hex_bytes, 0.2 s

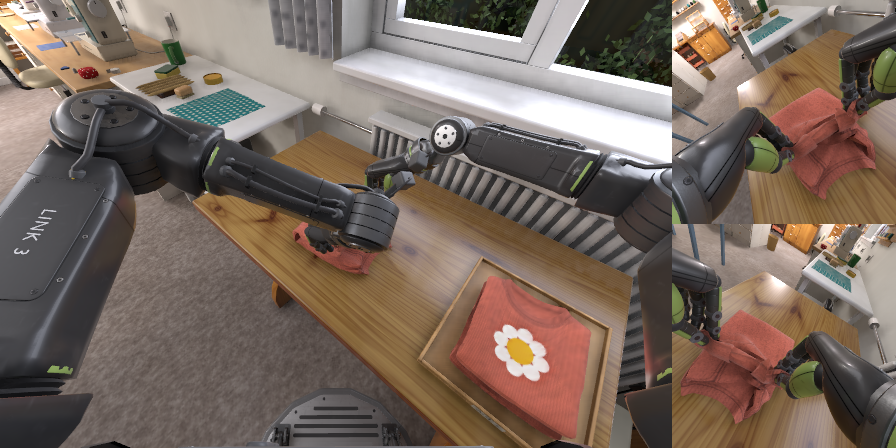R 90 432 440, -14 97 -18, -81 -1 59, 0, tips 15 39 124, 22 51 126, 5 49 126, -13 47 122, -28 49 110. L 8 432 334, 15 97 17, 71 1 -71, 0, tips 16 -39 125, 21 -54 127, 5 -50 126, -13 -47 122, -28 -49 109. Base. Head 0 49. Camera 514, 0 75 66, 100 0 0

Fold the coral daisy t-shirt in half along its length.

7E177F88381B7F37E0FFF8008008008008008008008008008008008008008008007E88968818017F77E9FFF800800800800800800800800800800800800800800800800800800800800
